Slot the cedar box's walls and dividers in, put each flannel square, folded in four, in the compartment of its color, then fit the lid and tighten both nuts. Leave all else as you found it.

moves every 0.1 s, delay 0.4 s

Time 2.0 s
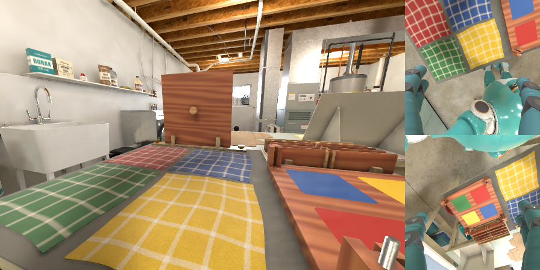C510 R538422241511599513424500565126t500425646i512574647m488574647e587402200 L482429319501600501576500435126t500575645i512426647m488426647e419406296 E540510

R481468478506500495500e479467475 L501483501500500500500e501476493
R483475480505500496500e482471474 L502489502e501479497
R489485487504500497500e487481480 L503496504499500501500e502487500
Re495492491 L503501504e504496503
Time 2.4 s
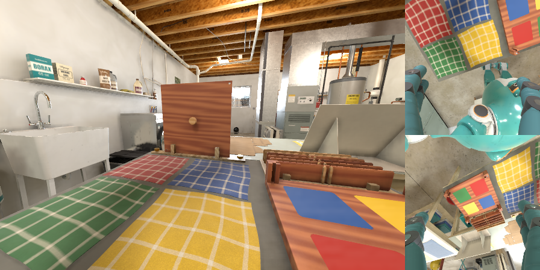C510 R526419231518596522423500564126t500425646i512574647m488574647e574398189 L477432317502600501576499436126t500575645i512426647m488426647e414407289 E540510

L503503503499500501500
L501499501
hold
hold
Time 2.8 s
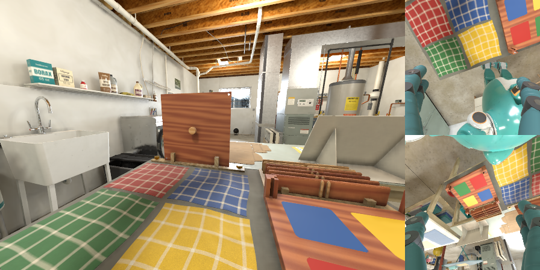C510 R524421223523593527423500564126t500425646i512574647m488574647e571399178 L481440315500600500576500435126t500575645i512426647m488426647e418410286 E540510

E497503
E481518
E457540
E439557
